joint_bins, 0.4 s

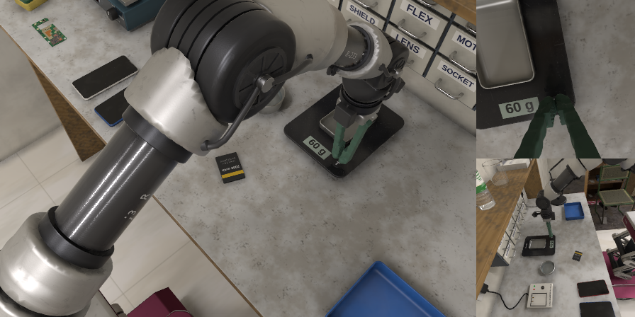R joints -2 51 -3 78 3 49 -2, 664 4 56, 1 0 -100, 0 -100 0, 0. Torso joints 190. Camera 179 -234 808, 36 41 -84, 75 -67 0

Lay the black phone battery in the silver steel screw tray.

128 126 128 127 128 131 128 0 128
